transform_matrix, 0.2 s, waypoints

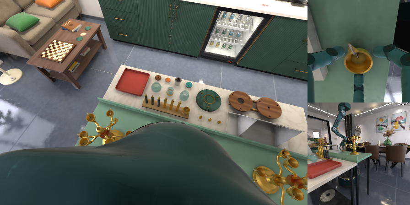R 109 -27 791, 0 0 -100, -83 56 0, 55, tips 0 -36 152, 31 18 152, -31 18 152. Base. Camera 91 18 1719, 44 13 -89, 28 -96 0
matrix: -0.556 -0.831 0.005 0.109 -0.831 0.556 0.001 -0.027 -0.003 -0.003 -1.000 0.791; gripper: 0.055; thumb: 0.000 -0.036 0.152; index: 0.031 0.018 0.152; middle: -0.031 0.018 0.152
base: 0.000 0.000 0.000

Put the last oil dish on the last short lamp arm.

matrix: -0.556 -0.831 0.005 0.109 -0.831 0.556 0.001 -0.028 -0.003 -0.003 -1.000 0.791; gripper: 0.054; middle: -0.030 0.018 0.152
